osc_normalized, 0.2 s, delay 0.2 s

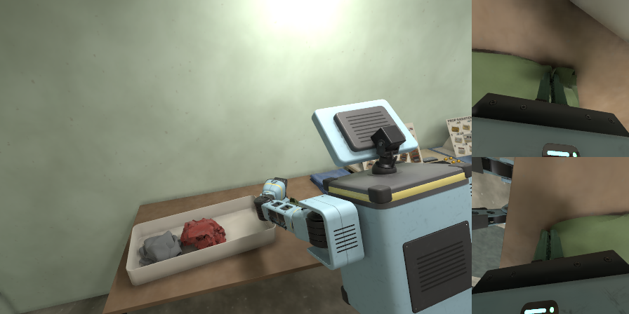R 297 20 17, 0 0 -100, 87 49 0, 4. L 595 125 18, 0 0 -100, 97 24 0, 5. Base. Camera -428 635 906, 89 -23 -40, -29 -95 -9

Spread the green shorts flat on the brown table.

[-0.017, -0.051, 0.228, 0.000, 0.000, 0.000, 1.00, -0.007, -0.057, 0.231, 0.000, 0.000, 0.000, 0.92, 0.000, 0.000, 0.000]
